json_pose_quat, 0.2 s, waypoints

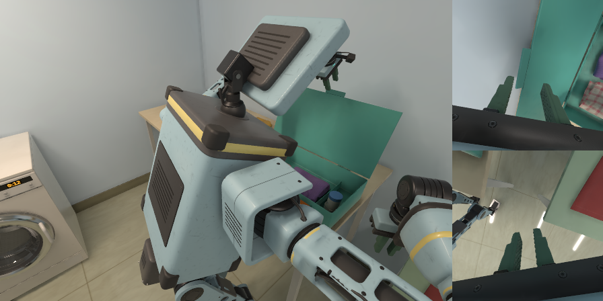R 341 -376 1000, 2 4 -100, 71 -71 -1, 20. L 651 145 1261, 57 10 -81, -80 -15 -58, 44. Base. Camera -179 -504 1547, 37 75 -55, 89 -45 -2
{"right": {"position": [0.341, -0.376, 1.000], "rotation": [0.013, -0.924, -0.381, -0.018], "gripper": 0.020}, "left": {"position": [0.651, 0.145, 1.261], "rotation": [0.233, -0.732, 0.609, -0.196], "gripper": 0.044}, "base": [0.000, 0.000, 0.000]}

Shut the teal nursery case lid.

{"right": {"position": [0.341, -0.376, 1.001]}, "left": {"position": [0.659, 0.146, 1.252]}}
